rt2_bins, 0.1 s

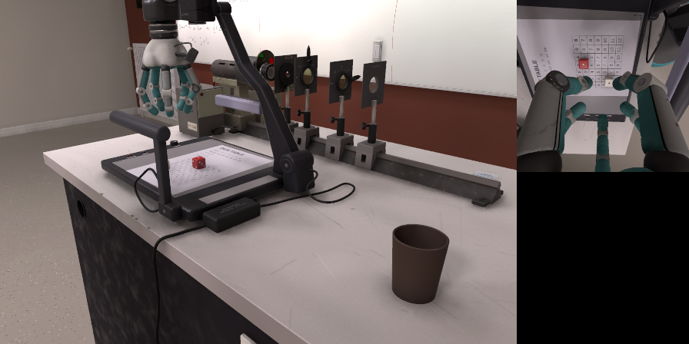R 505 -345 193, 0 0 -100, 11 99 0, 57, tips 0 -37 147, 34 -11 147, 21 29 147, -21 29 147, -34 -11 147. Camera -420 -603 379, 94 6 -35, 6 -100 -2

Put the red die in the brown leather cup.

0 128 122 121 127 128 127 167 128 128 128 129 128 129 128 130 129 128 130 129 127 128 129
